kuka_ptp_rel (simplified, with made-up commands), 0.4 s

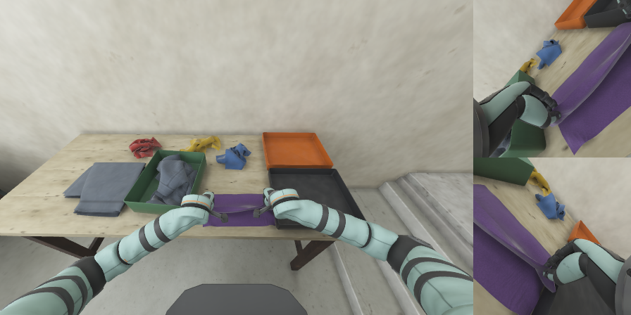R joints 36 40 -54 117 45 -99 97, 431 -118 861, 0 1 -100, 100 4 0, 0, tips 13 34 103, 18 45 105, 3 43 105. L joints 27 29 -46 118 40 -110 95, 414 99 861, 0 0 -100, -100 -1 0, 0, tips 12 -35 103, 18 -45 105, 3 -43 104. Torso joints 293. Base. Head 0 40. Camera 115 0 1429, 71 0 -70, 0 -100 0

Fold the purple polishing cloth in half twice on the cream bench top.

R: PTP_REL {A1 -2.80, A2 0.69, A3 -3.31, A4 0.96, A5 -5.10, A6 2.72, A7 1.26}
L: PTP_REL {A1 -2.97, A2 1.47, A3 -3.45, A4 1.14, A5 -3.94, A6 3.00, A7 1.23}
